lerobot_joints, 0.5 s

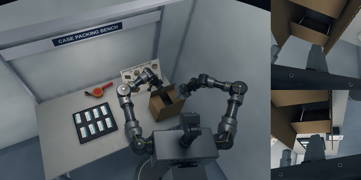R joints 105 34 -106 104 -48 21 55, 527 -102 324, -2 53 -85, -92 -34 -19, 0. L joints 96 16 -91 78 -63 18 90, 606 9 326, 2 -53 -85, 93 33 -18, 0. Torso joints 797. Base. Camera -265 320 1649, 55 -5 -83, -6 -100 2
{"right_j1.pos": 105.2, "right_j2.pos": 33.9, "right_j3.pos": -106.0, "right_j4.pos": 104.3, "right_j5.pos": -48.3, "right_j6.pos": 20.8, "right_j7.pos": 55.2, "right_grip.pos": 0, "left_j1.pos": 95.6, "left_j2.pos": 16.4, "left_j3.pos": -90.5, "left_j4.pos": 77.6, "left_j5.pos": -62.5, "left_j6.pos": 18.1, "left_j7.pos": 89.8, "left_grip.pos": 0, "t1.pos": 796.9, "forward.pos": 0.0, "left.pos": 0.0, "turn_left.pos": 0.0}

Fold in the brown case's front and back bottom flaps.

{"right_j1.pos": 95.8, "right_j2.pos": 41.9, "right_j3.pos": -104.9, "right_j4.pos": 121.1, "right_j5.pos": -38.3, "right_j6.pos": 5.7, "right_j7.pos": 54.5, "right_grip.pos": 0, "left_j1.pos": 91.7, "left_j2.pos": 6.2, "left_j3.pos": -103.0, "left_j4.pos": 45.5, "left_j5.pos": -49.7, "left_j6.pos": 39.9, "left_j7.pos": 79.2, "left_grip.pos": 0, "t1.pos": 795.7, "forward.pos": -0.1, "left.pos": 0.0, "turn_left.pos": 0.0}
